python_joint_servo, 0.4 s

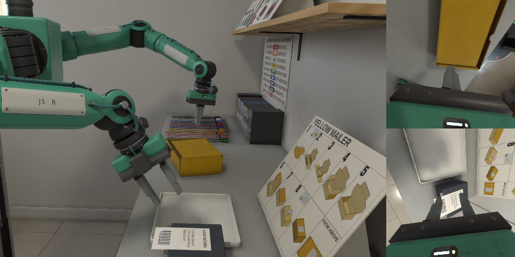R joints 98 109 -113 133 55 -57 -44, 403 -520 146, 51 -11 -86, 84 -18 52, 42. L joints 103 18 -120 78 113 -72 -39, 654 93 150, -10 0 -99, -99 1 10, 0. Torso joints 651. Base. Camera 278 -1143 457, 27 93 -25, 96 -27 3
right.servo_j([1.715, 1.911, -1.966, 2.328, 0.968, -1.003, -0.771])
right.gripper.move(0.042)
left.servo_j([1.799, 0.321, -2.088, 1.364, 1.978, -1.256, -0.686])
left.gripper.move(0.000)
torso.move(0.651)
base.move(0.000, 0.000, 0.000)

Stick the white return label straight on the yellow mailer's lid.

right.servo_j([1.748, 2.200, -2.149, 2.365, 0.633, -0.724, -0.758])
right.gripper.move(0.044)
left.servo_j([1.793, 0.316, -2.089, 1.353, 1.979, -1.256, -0.691])
base.move(0.000, 0.000, 0.001)
